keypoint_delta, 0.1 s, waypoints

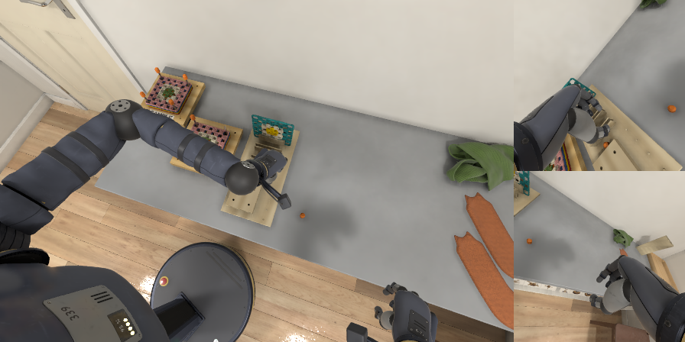R 252 596 -89, 0 100 0, 58 0 82, 15, tips 15 26 124, 15 68 126, 6 43 74, -10 40 66, -22 39 59. L 22 664 236, 0 100 1, -61 1 -79, 19, tips 15 -23 124, 15 -70 125, 7 -43 74, -10 -40 66, -22 -40 59. Base. Camera 794, -5 93 35, 100 5 0

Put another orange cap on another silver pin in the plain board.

R500500500497499496502499504t500500500i500500500m500500500r500500499l500500500 L542499449500501501505499508t500500500i500500500m500500500r500500500l501501501 B501500500
